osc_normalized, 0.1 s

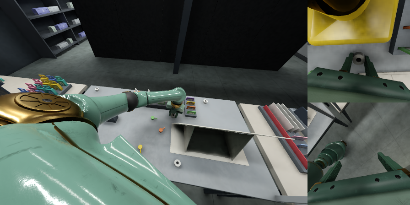R 200 -584 439, 0 0 -100, 0 -100 0, 110. L 522 208 15, 0 0 -100, 25 -97 0, 33. Base. Head 39 49. Camera 106 49 635, 51 42 -75, 63 -77 0

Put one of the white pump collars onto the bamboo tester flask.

[0.000, 0.000, 0.000, 0.000, 0.000, 0.000, -1.00, 0.000, -0.002, -0.003, 0.000, 0.000, 0.000, 1.00, 0.000, 0.000, 0.000, 0.000, 0.000]
